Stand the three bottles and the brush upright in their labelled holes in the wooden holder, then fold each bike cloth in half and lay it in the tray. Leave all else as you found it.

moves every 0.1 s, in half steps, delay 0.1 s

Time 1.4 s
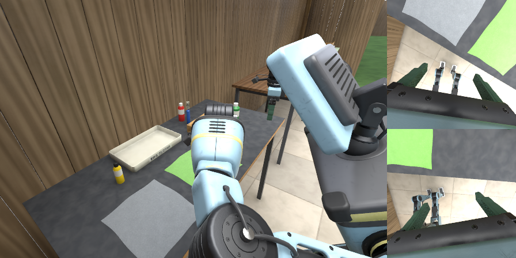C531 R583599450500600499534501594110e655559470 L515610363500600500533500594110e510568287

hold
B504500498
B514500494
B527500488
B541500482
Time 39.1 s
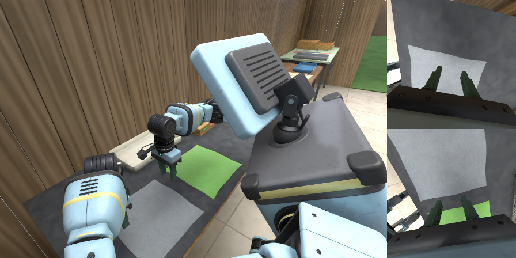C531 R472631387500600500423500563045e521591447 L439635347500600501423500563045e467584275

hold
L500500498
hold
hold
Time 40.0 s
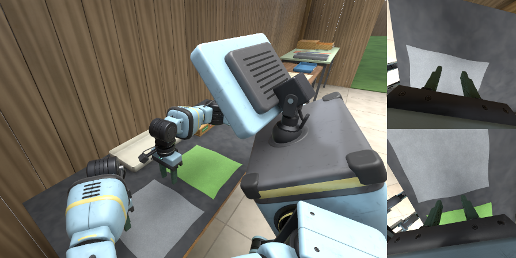C531 R473639387500600500422500563045e521597447 L440642346500600501422500563045e467588273

R504586496500498500500 L509572493
R502570498e504528502 L504558498
R500550500e502518500 L502542500
R500532500 L500528500
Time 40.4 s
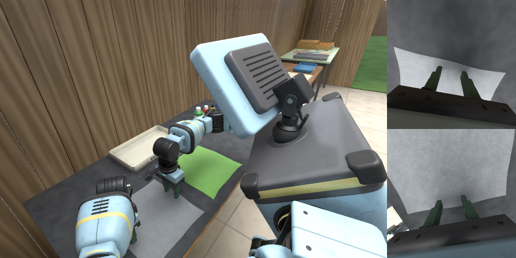C531 R474657386500600500421500561045e522605448 L442657345500600500421500561045e467594273

R500516500 L500514500
R500506500500500500486 L500510500500500500490
R500506500 L500510500500500500490
R500506500500500500490 L500512500500500500490
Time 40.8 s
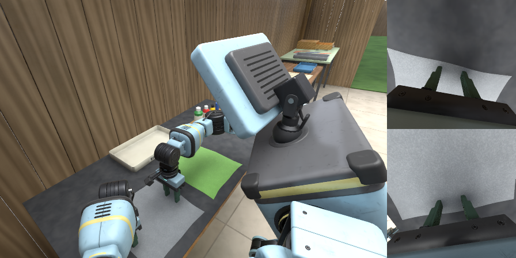C531 R474659386500600500421500561040e522606448 L442658345500600500421500561044e467595273

R500506498500500498490 L500512500500500498490
R500506496500500498490 L500512500500500498490
R500506496498500498490 L500512502500500500490
R500506496498500498490 L502512502500500500490
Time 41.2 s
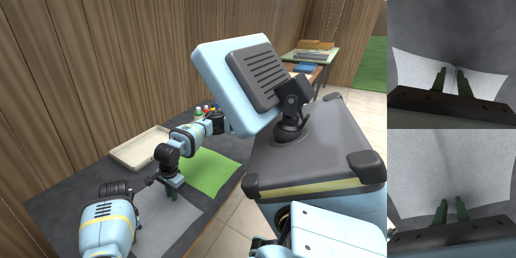C531 R473659386499600501421499561014e522606447 L442658345500600500421500561020e467595273

R500506496498500498494 L502510500500500498490
R500504496500500500494 L502510500500500498491
L502510500500500498495
L502510500500500500495
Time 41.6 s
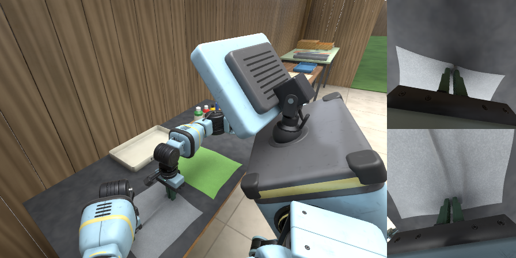C531 R473659386499600500421499561007e522606447 L442658345500600500421500561009e467595273

R502504498498500498500
L504510498500502498500
hold
hold
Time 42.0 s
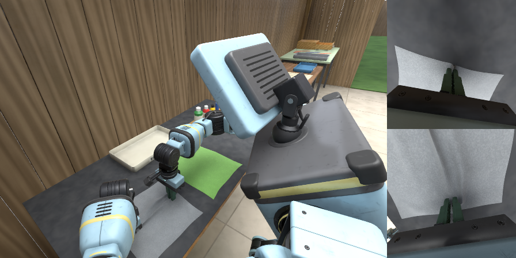C531 R473659386500600500421500562007e522606447 L442658346499600500421499562003e467595273

R500484498 L502490496
R500462498 L502468498e500480500
R500440500 L500440500e502466496
R502424500500500500495 L500424500
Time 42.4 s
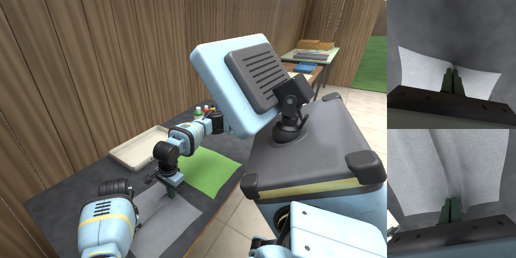C531 R473654386500600500421500562002e521602447 L442654345500600500421500562002e467591272

R500434500 L498434500
R500470500 L500470500
hold
hold
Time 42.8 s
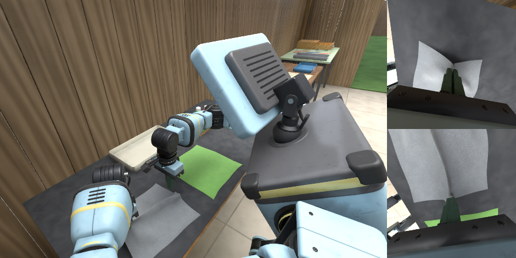C531 R473644386500600500421500562000e521598447 L442643345500600500421500562002e468588272

hold
hold
hold
R498504496500500500540
R497508494500500500540
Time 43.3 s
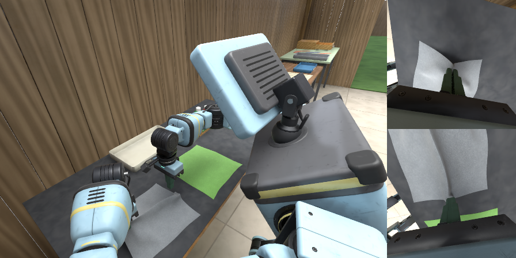C531 R473644386500600500421500562000e521598447 L442643345500600500421500562002e468588272

R498516496500500500540
R498524498500500500529
R500536500
R500546500
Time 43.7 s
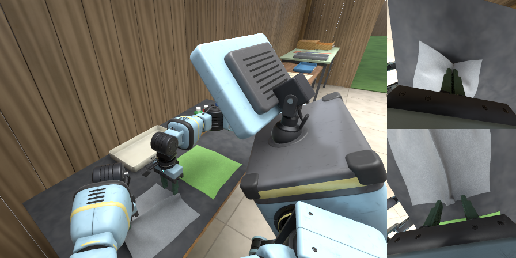C531 R473648385500600500421500562045e521600446 L442643345500600500421500562002e468588272

R500548500
R500544502
R500536500
R500526500
